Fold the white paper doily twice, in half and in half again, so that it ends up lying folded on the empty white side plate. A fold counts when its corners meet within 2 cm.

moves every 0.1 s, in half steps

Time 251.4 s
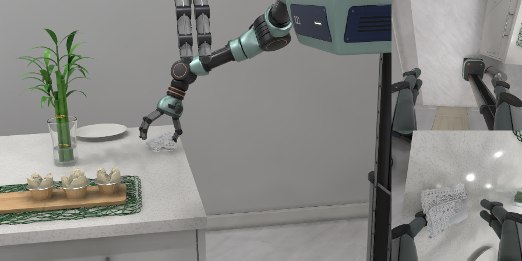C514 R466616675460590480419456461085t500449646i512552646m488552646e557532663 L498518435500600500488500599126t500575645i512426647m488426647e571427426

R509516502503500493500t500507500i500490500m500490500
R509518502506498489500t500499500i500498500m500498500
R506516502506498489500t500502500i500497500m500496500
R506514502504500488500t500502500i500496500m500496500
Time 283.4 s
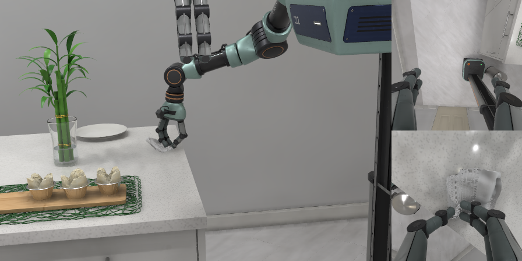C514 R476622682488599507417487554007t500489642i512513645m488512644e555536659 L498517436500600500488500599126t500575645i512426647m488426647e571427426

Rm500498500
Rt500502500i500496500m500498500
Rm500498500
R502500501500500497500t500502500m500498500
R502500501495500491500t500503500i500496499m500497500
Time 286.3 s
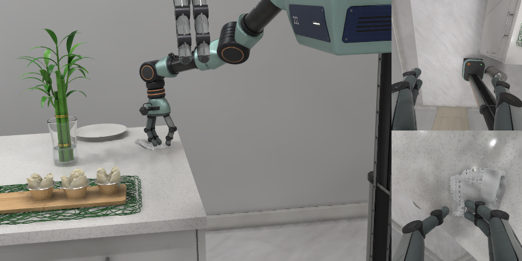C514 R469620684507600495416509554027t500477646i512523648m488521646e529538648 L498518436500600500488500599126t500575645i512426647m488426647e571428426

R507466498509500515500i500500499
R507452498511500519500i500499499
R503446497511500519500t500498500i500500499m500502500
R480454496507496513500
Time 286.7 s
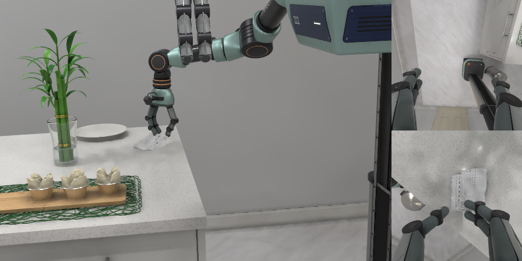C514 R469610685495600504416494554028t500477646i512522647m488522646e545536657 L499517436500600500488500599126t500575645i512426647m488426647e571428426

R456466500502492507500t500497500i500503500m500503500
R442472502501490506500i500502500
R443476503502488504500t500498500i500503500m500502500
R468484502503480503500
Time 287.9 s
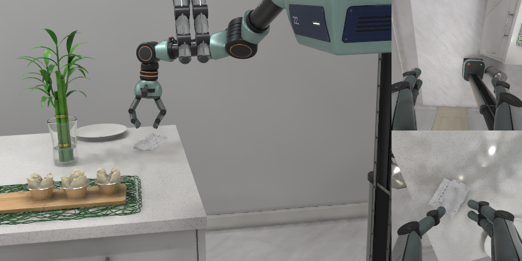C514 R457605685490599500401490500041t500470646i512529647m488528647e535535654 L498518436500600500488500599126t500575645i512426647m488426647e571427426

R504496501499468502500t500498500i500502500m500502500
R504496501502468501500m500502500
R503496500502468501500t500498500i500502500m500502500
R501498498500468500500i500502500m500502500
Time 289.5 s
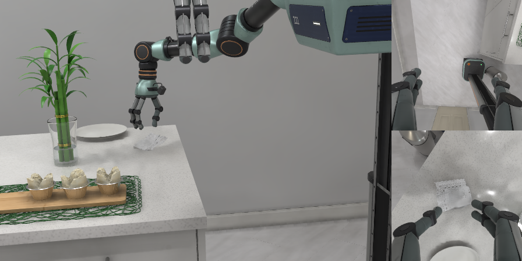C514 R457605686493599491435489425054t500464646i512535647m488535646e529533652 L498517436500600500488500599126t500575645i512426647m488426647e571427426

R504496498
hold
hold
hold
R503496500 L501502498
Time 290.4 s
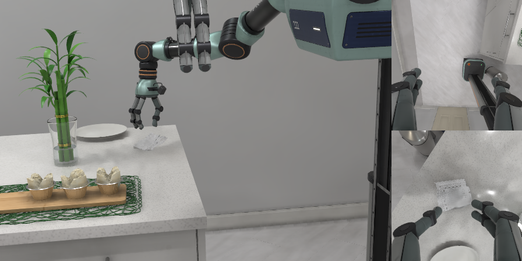C514 R457605686493599492434489425054t500464646i512535647m488535646e530536653 L498521436500600500488500599126t500575645i512426647m488426647e571431426

Re507522511 L503530500e497530503
Re507524511 L504534498e496536502
Re506526512 L504538498e497538500
Re506528512 L504540498e496540502
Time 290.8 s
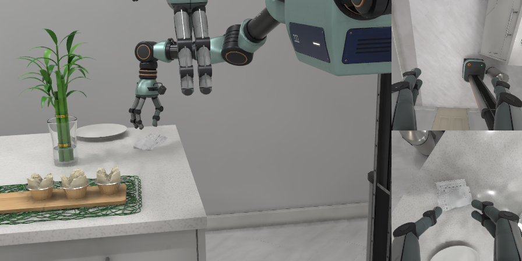C514 R457604686493599492434489425054t500464646i512535647m488535646e532541656 L498529436500600500488500599126t500575645i512426647m488426647e571439426

Re506526512 L503540497e496540502
Re504526511 L501540498e496540502
Re502526510 L503538500e497540503
Re501526508 L504534498e497536503
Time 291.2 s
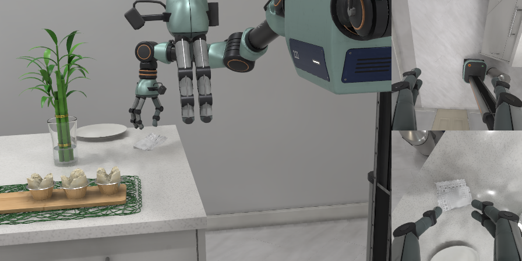C514 R457604686493599492434489425054t500464646i512535647m488535646e534547659 L498538436500600500488500599126t500575645i512426647m488426647e571447426

Re501522508 L504530498e499532502
Re501518506 L503526500e496528502
R503498500e499514504 L503522500e496520502
Re497510503 L504514498e497514500
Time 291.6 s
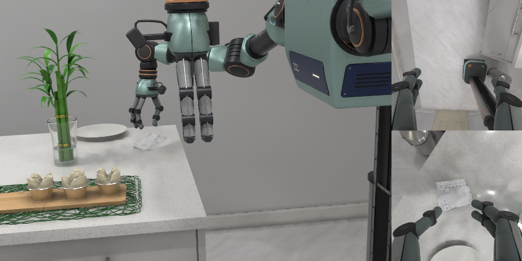C514 R457604686493599492434489425054t500464646i512535647m488535646e534550660 L498543436500600500488500599126t500575645i512426647m488426647e571454426

L504508498e497508500
hold
hold
hold
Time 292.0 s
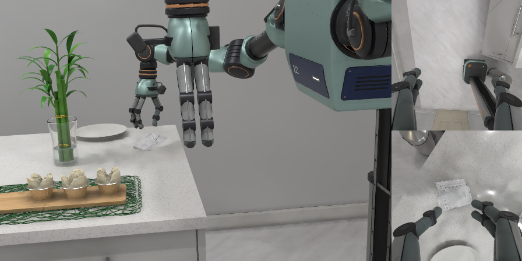C514 R457604686493599492434489425054t500464646i512535647m488535646e534551660 L498545436500600500488500599126t500575645i512426647m488426647e571455426

R489500514496496505500t500498500i500502500m500502500
R475500531490492510500
R469500539488490511500i500502500 L501500498
R474506533487490513500
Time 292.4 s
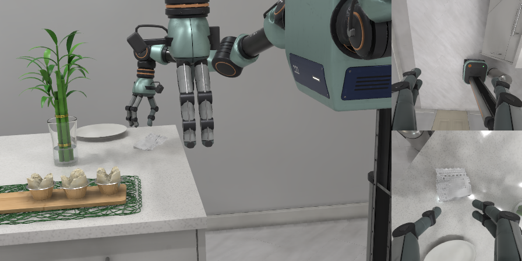C514 R451605692488598483440479423057t500462646i512537647m488537646e526549657 L498545436500600500488500599126t500575645i512426647m488426647e571455426

R495518516483488515500
R513528503479488516500
R517532495480490515500
R510534488486492511500
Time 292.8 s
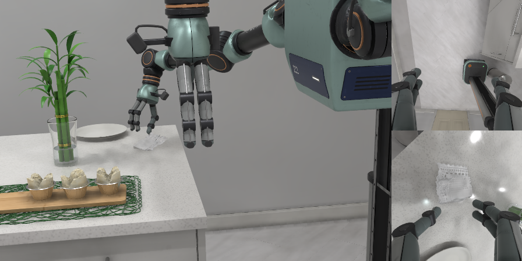C514 R452611692479592468449461423058t500462646i512537647m488537646e521544656 L498545436500600500488500599126t500575645i512426647m488426647e571455426

R502530481491496508500
R495524481
R495520483
R499516489503500497500
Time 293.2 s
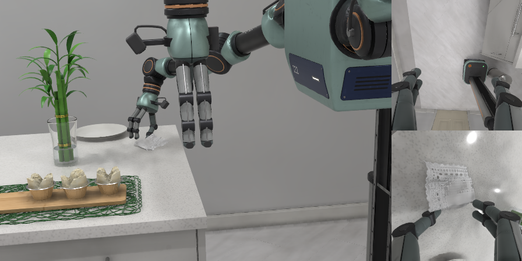C514 R451617689477591465451458423058t500462646i512537647m488537646e519545654 L498545436500600500488500599126t500575645i512426647m488426647e571455426

R501510496504500498500
R503506497504500498500
R510504498t500499500
R518502491t500498500
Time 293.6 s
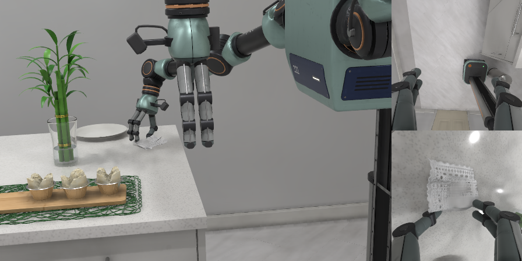C514 R451618688479592467451461422056t500463645i512537647m488537646e519547653 L498545436500600500488500599126t500575645i512426647m488426647e571455426

R527502486
R534502481t500497500
R538502479
R539500477t500496501
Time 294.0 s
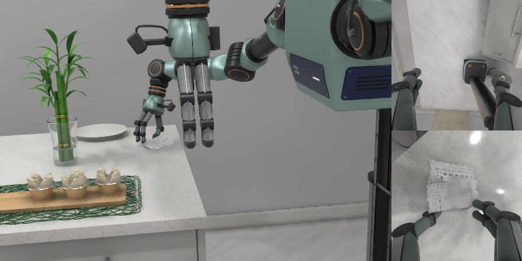C514 R458618685479592468451462422056t500463645i512537647m488537646e534553659 L498545436500600500488500599126t500575645i512426647m488426647e571455426

R534500481t500495501
R525502485
R516502490
Rt500496501
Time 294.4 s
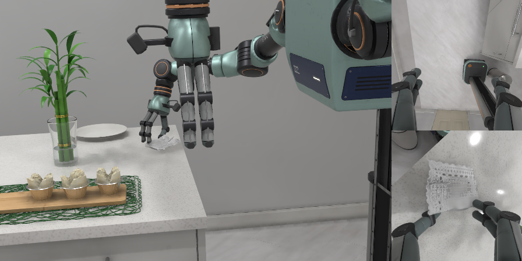C514 R462618682479592468451462422058t500462645i512537647m488537646e543552664 L498545436500600500488500599126t500575645i512426647m488426647e571455426

hold
Rt500496501
hold
R503504497501500498500t500495500
R501506496507500495500i500501500m500501500
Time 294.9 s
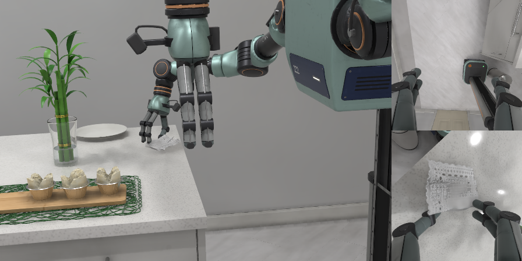C514 R462618682479593469451462422058t500462646i512537647m488537646e543552664 L498545436500600500488500599126t500575645i512426647m488426647e571455426

R501508493512500492500t500494500
R501508493513500490500t500493500i500502500m500502500
R501510493516502490500t500493501
R501510493517502488500t500491500i500503500m500503500
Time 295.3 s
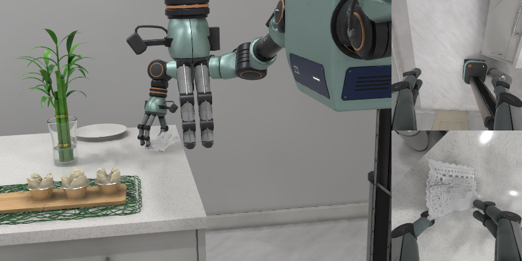C514 R461619681485597479448474418061t500460645i512539646m488538646e542553662 L498545436500600500488500599126t500575645i512426647m488426647e571455426

R501510493514500489500t500491501
R498510493513500490500t500490500i500504500m500504500
R499510494512502492500i500503500
R499510494511502493500t500492500i500503500m500503500
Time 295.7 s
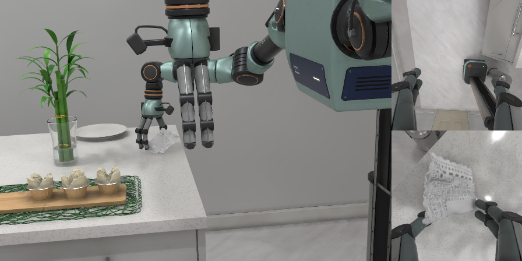C514 R460621680494599491446489417072t500453645i512542646m488542646e539557659 L498545435500600500488500599126t500575645i512426647m488426647e571455426

R501508496509500495500
R501508498507500495500t500496500
R501506498t500499500i500499500m500499500
Rt500506500i500496500m500496500
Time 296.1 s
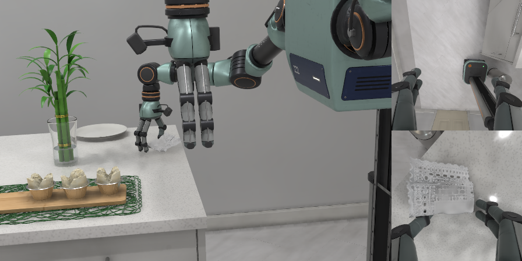C514 R460621680497600495446494416076t500450645i512543646m488543646e537559657 L498545436500600500488500599126t500575645i512426647m488426647e571455426

Rt500505500i500501500m500501500
Rt500505500i500498500m500498500
Rt500504500i500502500m500502500
Rt500504501
R501502498t500504501
R503498500489500507500t500504501
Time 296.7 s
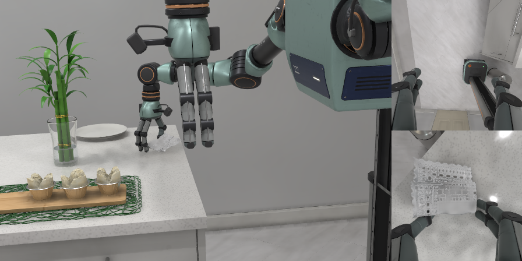C514 R460621680497600496446495416071t500454645i512543646m488543646e537559657 L498545436500600500488500599126t500575645i512426647m488426647e571455426

R504494501479500514500
R508492506473500517500t500504500
R509492508469500519500t500504500i500498500m500498500
R508494509469500519500i500497500m500497500
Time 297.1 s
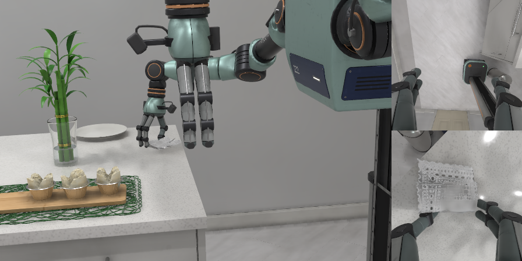C514 R461619681486597480448475419068t500458645i512543646m488543646e542554662 L498545436500600500488500599126t500575645i512426647m488426647e571455426

R508494512471498517500t500506500i500494500m500494500
R510498510479498514500t500506500i500493500m500493500
R508504509489498507500t500506500i500493500m500493500
R505506504503498497500t500506499i500493499m500494499
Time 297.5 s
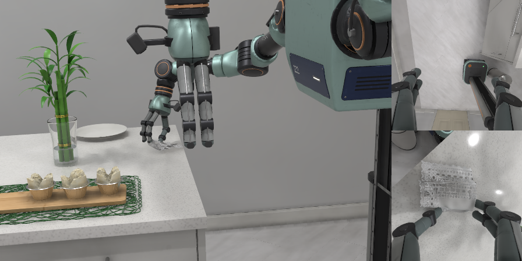C514 R462618683478592466451460422054t500465645i512538647m488536646e543551664 L498545436500600500488500599126t500575645i512426647m488426647e571455426

R503508497515498491500t500505499i500492499m500494499
R501510496520500488500t500505500i500492500m500494500
R501510496521500486500t500504500i500493500
R501508493519500489500t500501500i500495499m500498500
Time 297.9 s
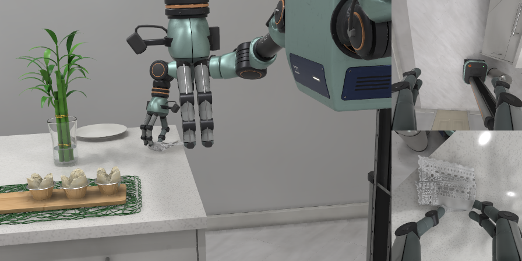C514 R462620683486597478449474418045t500470644i512534647m488530646e542553662 L498545436500600500488500599126t500575645i512426647m488426647e571455426

R499506492515502491500t500498501i500498500m500502501
R498506493512502492500t500493501i500503500m500507500
R498506493511500493500t500495501i500501500m500505500
R499506492509500495500t500490501i500506500m500507500
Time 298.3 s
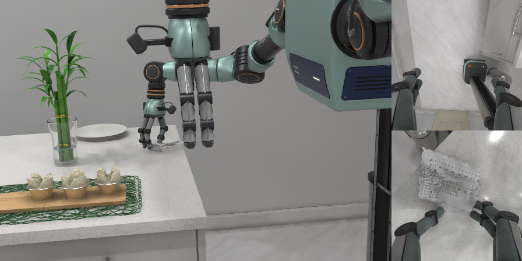C514 R462621682492599488447486416049t500467645i512535646m488534646e540556660 L498545436500600500488500599126t500575645i512426647m488426647e571455426

R499504494508502496500t500492501i500503500m500502500
R499506494507502495500t500488501i500506500m500506500
R499506494505500497500t500489500
R501504498504500498500t500489500i500502500
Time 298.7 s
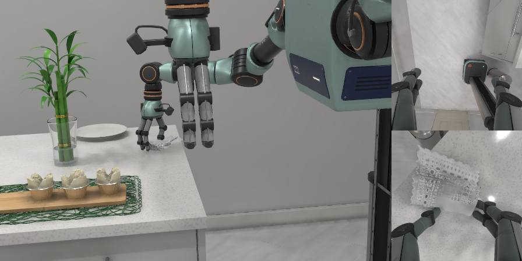C514 R461621681495600494446493416063t500459645i512540646m488539646e539558658 L498545435500600500488500599126t500575645i512426647m488426647e571455426

R503504500
hold
Rt500498501
Rt500499501
Rt500500501
Rt500501501
R503500500t500499500i500502500m500502500
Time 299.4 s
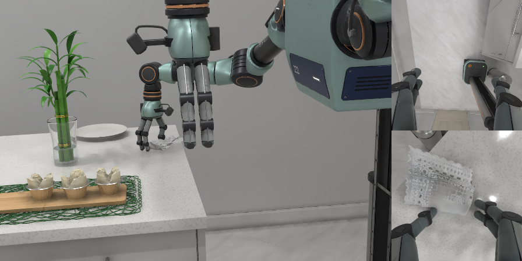C514 R461621681496600495446494416069t500454646i512540646m488540646e539558658 L498545436500600500488500599126t500575645i512426647m488426647e571455426

R503494500496502502500t500499500
R502484501492500504500i500503500m500503500
R502472504488498506500
R502462507485498509500t500501500i500498500m500498500
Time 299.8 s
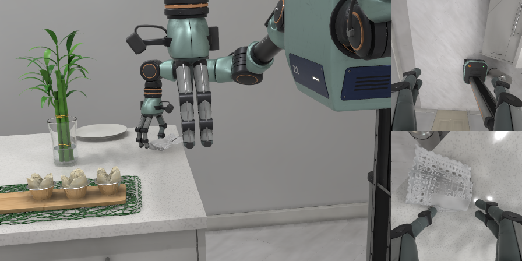C514 R461618681494599490447489416072t500453646i512543646m488543646e539556660 L498545436500600500488500599126t500575645i512426647m488426647e571455426

R504460508484498510500t500505500i500495500m500495500
R507464511484498510500i500496500m500496500
R510474510485498509500t500505500
R511484512487498507500t500511500i500495500m500495500
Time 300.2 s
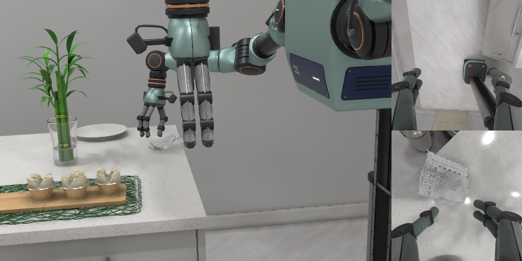C514 R461611683487597479449476417064t500458646i512539646m488539646e542549664 L498545436500600500488500599126t500575645i512426647m488426647e571455426

R513492516488498508500t500511500
R512500517489498507500t500512499i500488500m500488500
R513504516491496505500t500511499i500488500m500488500
R511504509493494505500t500505500i500488500m500489500
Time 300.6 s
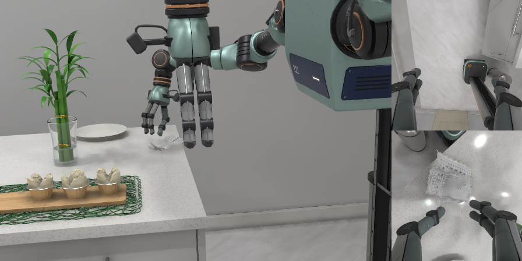C514 R463611686483594471452466419041t500471645i512529646m488529646e543548665 L498545436500600500488500599126t500575645i512426647m488426647e571455426

Rt500504500i500495500m500495500
Rt500501500i500499500m500499500
Rt500505499i500498499m500498499
Rt500502500i500498500m500498500
Rt500502500i500498500m500498500
Rt500504499i500496500m500496500
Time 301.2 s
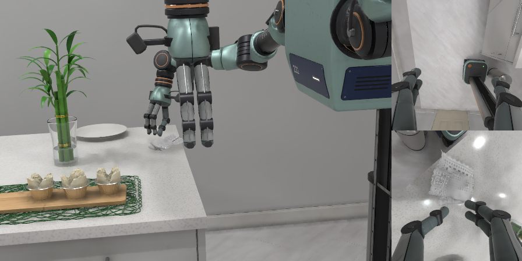C514 R464612687482594470454465418028t500477645i512522646m488523646e543547666 L498545436500600500488500599126t500575645i512426647m488426647e571455426

R506502499505498504500t500500501i500501500m500501500
R511508496512494510500t500503500i500498500m500498500
R515514491514494514500t500501501
R512518492511498519500t500502500
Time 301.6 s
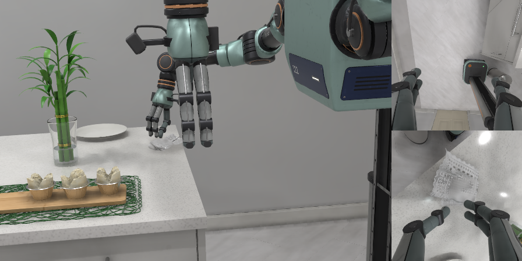C514 R465614687478594476458469415024t500479645i512521646m488521646e550542669 L498545436500600500488500599126t500575645i512426647m488426647e571455426

R508520496506502521500i500498500m500498500
R504518498506504518500t500503499
R503518497504504514500t500500501
R503516497502502507500t500499500
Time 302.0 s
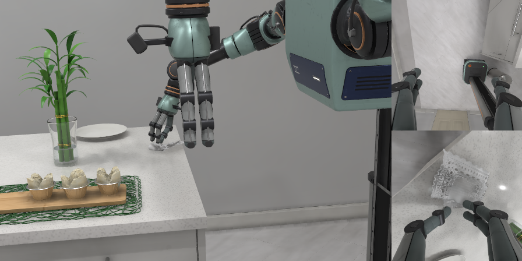C514 R466619686466592481461468414020t500481645i512519646m488519646e554532673 L498545436500600500488500599126t500575645i512426647m488426647e571455426

R503512500
R503508500503500500500i500500501
R504506498504500498500
R503506497505500497500
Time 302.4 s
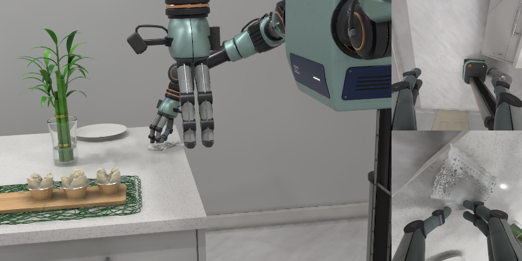C514 R465620686465592483461469413021t500481645i512520647m488519646e555534672 L498545436500600500488500599126t500575645i512426647m488426647e571455426

Rt500498501
hold
R504504498500500500500t500497502
hold
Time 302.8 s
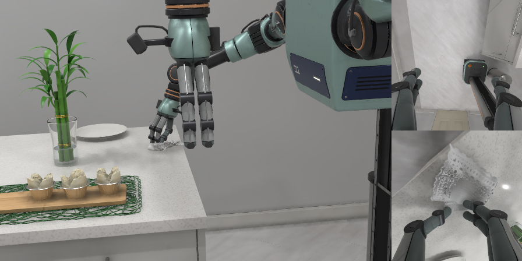C514 R465621686466593485461471413020t500482644i512520647m488519646e555535672 L498545436500600500488500599126t500575645i512426647m488426647e571455426

hold
Rt500496502
R503506497503500497500
R503506497509500495500t500495502i500499499
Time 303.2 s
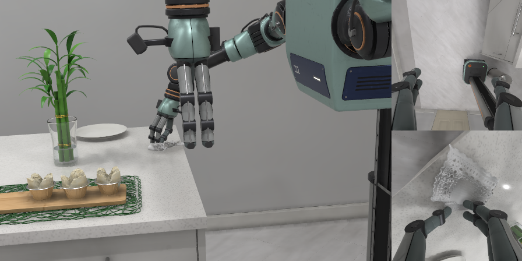C514 R465620686467593486460472412020t500482645i512520647m488519646e555535672 L498545436500600500488500599126t500575645i512426647m488426647e571455426

R502506494509504495500t500493502i500501499m500502500
R501506496508508496500t500492502
R501506496507510495500t500489502i500505500m500504501
R499506494505512497500t500489502
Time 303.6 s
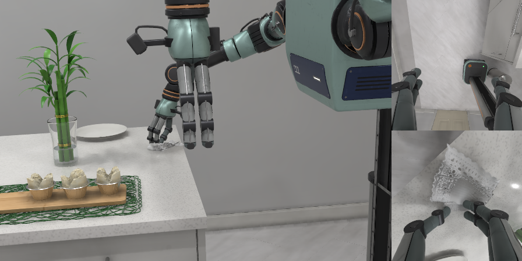C514 R465620685469595494456480413024t500479645i512520646m488521646e554535672 L498545435500600500488500599126t500575645i512426647m488426647e571455426

R499506494505514497500t500486501i500509501m500505500
R498508496505514497500t500487501i500508501
R500506497503510497500t500486501i500509501m500505500
R501506498501508498500t500487501i500507501m500503500
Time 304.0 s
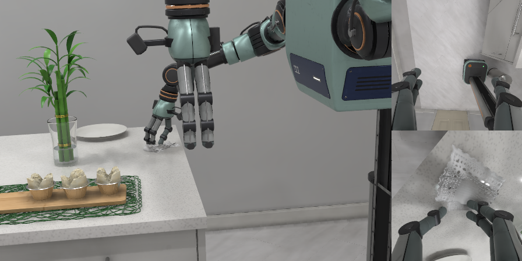C514 R464620684471596500448484416038t500471645i512528646m488526646e554538671 L498545435500600500488500599126t500575645i512426647m488426647e571455426

R500506500501506498500
hold
Rt500493501i500501500
Rt500494501i500499500
Rt500495501
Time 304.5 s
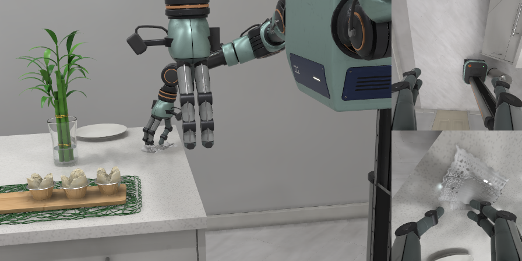C514 R463620683471596501446485417044t500468645i512532647m488528647e554539671 L498545435500600500488500599126t500575645i512426647m488426647e571455426

R506502502t500501500i500498500m500498500
R504496501t500500501m500502500
R502484501497496497500t500500501i500499500m500503500
R497468503491488492500
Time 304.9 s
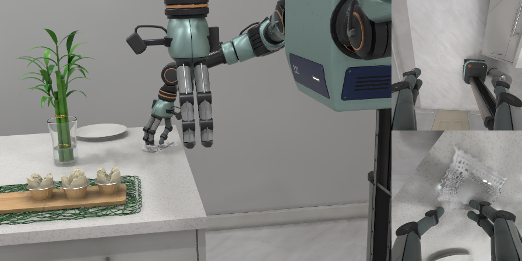C514 R463619684472596500446485417044t500468646i512530647m488528647e554537672 L498545436500600500488500599126t500575645i512426647m488426647e571455426

R496454505487484487500t500501500
R496446502488484480500t500501499
R500446497492492475500t500500499i500501500m500501500
R509456489500508477500
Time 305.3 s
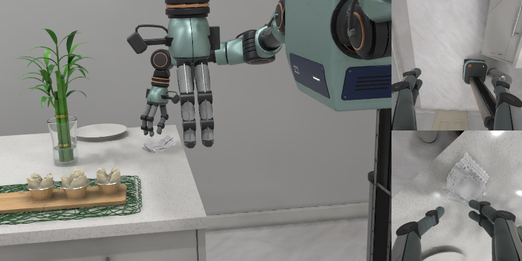C514 R462609684486598489452484414045t500468645i512530647m488530647e547545668 L498545436500600500488500599126t500575645i512426647m488426647e571455426

R520466485507524482500m500501500
R525470485510530485500
R523472488509532486500t500499500i500501500m500501500
R513484493505532491500m500501500
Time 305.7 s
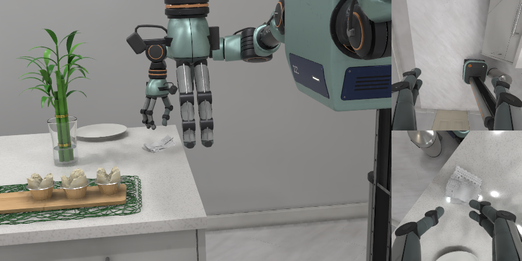C514 R466603682496600497435495424046t500468645i512531647m488531647e547542669 L498545436500600500488500599126t500575645i512426647m488426647e571455426

R505494497501532498500t500499500i500502500m500502500
R501498498500532500500t500499500
R503498500500532500500t500498500m500502500
R504500498500532500500
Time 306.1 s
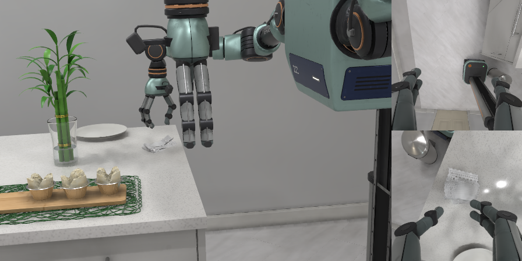C514 R467603681497600498418497442049t500466645i512533647m488533647e547541669 L498545436500600500488500599126t500575645i512426647m488426647e571455426

R504498498500532500500i500501500
R503496500500532500500m500501500
R503496500499532502500t500499500i500502500m500502500
R504498498499532502500
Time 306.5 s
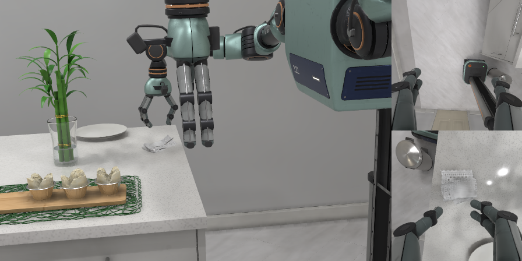C514 R467603681496600499407496464051t500465645i512534647m488534646e547541669 L498545436500600500488500599126t500575645i512426647m488426647e571455426

R504498498500532500500t500498500i500502500
R501498498500532500500m500501500
R501498498500532500500t500498500i500502500m500502500
R503498500500532500500
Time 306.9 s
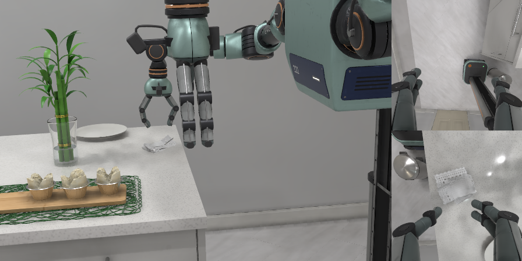C514 R467603681496600500401496487054t500463645i512535647m488535646e548541669 L498545436500600500488500599126t500575645i512426647m488426647e571455426

R504496498500532500500
R504496498500532500500t500499500i500501500
R503498500500532500500t500498500i500501500m500501500
R503498500500532500500
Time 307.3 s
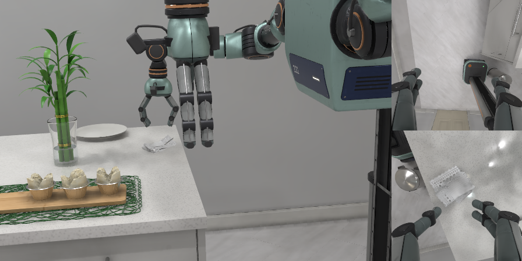C514 R467603681496600501401496511057t500462645i512536647m488536646e548540669 L498545436500600500488500599126t500575645i512426647m488426647e571455426

R503498497500532500500i500502500m500502500
R503498497500534500500
R503498500499532502500t500499500i500502500m500502500
R503496500499532502500
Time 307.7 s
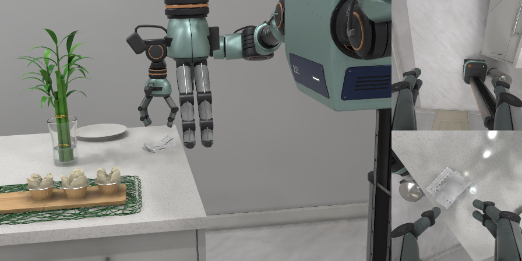C514 R467603681496600501406496535059t500461645i512538647m488538646e548541669 L498545436500600500488500599126t500575645i512426647m488426647e571455426

R504496498500532500500t500498500i500502500
R504498498500532500500i500501500m500501500
R501498498500528500500
R503498500500516500500
